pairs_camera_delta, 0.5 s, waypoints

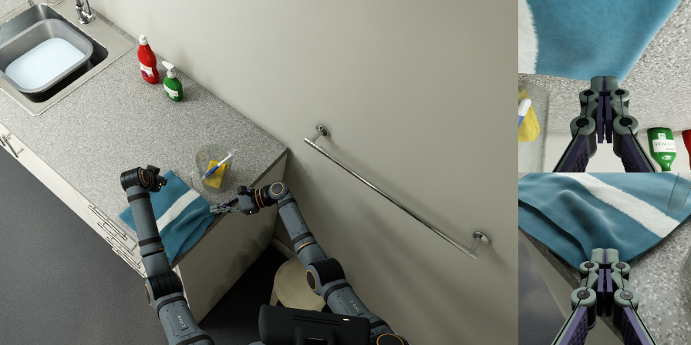R -145 125 1644, -94 25 24, -10 -86 50, 0. L -323 28 1646, 16 2 99, -92 -36 16, 0. Camera 1505, 5 -51 -86

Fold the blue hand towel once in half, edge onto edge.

R: position x=+0 y=+1 z=+2 rotation rx=+0.0 ry=+0.3 rz=+0.0 | L: position x=+39 y=+96 z=-82 rotation rx=-5.6 ry=+2.8 rz=+9.6 grip=+1
